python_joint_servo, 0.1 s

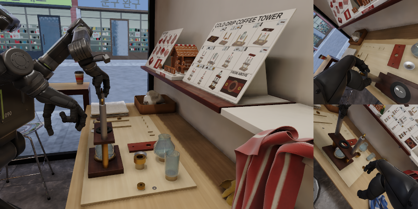R joints 139 68 -111 136 95 -61 35, 362 -181 1033, 0 1 -100, 82 57 0, 63, tips 15 8 125, 24 85 126, 6 86 126, -10 40 66, -22 39 59. L joints 144 21 -116 112 111 -102 144, 392 140 1063, -2 1 -100, -34 -94 0, 17, tips 15 -30 125, 24 -61 125, 5 -63 126, -10 -43 56, -22 -42 51. Torso joints 235. Base. Camera 642 -770 1281, 0 96 -27, 100 1 2
right.servo_j([2.434, 1.188, -1.936, 2.370, 1.662, -1.072, 0.615])
right.gripper.move(0.063)
right.move_thumb(0.015, 0.008, 0.125)
right.move_index(0.024, 0.085, 0.126)
right.move_middle(0.006, 0.086, 0.126)
right.move_ring(-0.010, 0.040, 0.066)
right.move_little(-0.022, 0.039, 0.059)
left.servo_j([2.521, 0.359, -2.030, 1.962, 1.942, -1.786, 2.522])
left.gripper.move(0.017)
left.move_thumb(0.015, -0.030, 0.125)
left.move_index(0.024, -0.061, 0.125)
left.move_middle(0.005, -0.063, 0.126)
left.move_ring(-0.010, -0.043, 0.056)
left.move_little(-0.022, -0.042, 0.051)
torso.move(0.235)
base.move(0.000, 0.000, 0.000)

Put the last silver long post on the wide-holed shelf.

right.move_thumb(0.015, 0.007, 0.125)
right.move_index(0.024, 0.086, 0.126)
right.move_little(-0.021, 0.039, 0.058)
left.servo_j([2.515, 0.359, -2.033, 1.969, 1.936, -1.780, 2.529])
left.gripper.move(0.002)
left.move_thumb(0.017, -0.049, 0.119)
left.move_index(0.022, -0.053, 0.123)
left.move_middle(0.005, -0.052, 0.121)
left.move_ring(-0.010, -0.042, 0.056)
left.move_little(-0.022, -0.041, 0.051)
